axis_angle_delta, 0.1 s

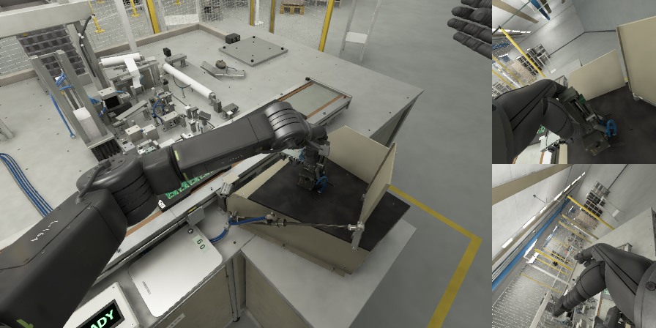R 495 -262 466, 41 90 15, 91 -40 -12, 81, tips 13 -10 103, 18 89 104, 3 89 105, -11 90 102, -24 88 86. L 583 -152 125, 4 -27 -96, -85 50 -18, 39, tips 13 -13 104, 18 -64 105, 3 -65 105, -11 -65 102, -23 -67 92. Camera 134 2 559, 69 3 -73, 5 -100 0

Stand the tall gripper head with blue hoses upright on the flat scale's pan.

right position: 0.0 0.0 0.0; rotation: -0.46 -0.87 -0.19 0.1
left position: 0.0 0.0 -0.1; rotation: -0.77 0.62 -0.13 11.4; thumb: 0.0 0.0 0.0; index: 0.0 0.0 0.0; middle: 0.0 0.0 0.0; ring: 0.0 0.0 0.0; little: 0.0 0.0 0.0
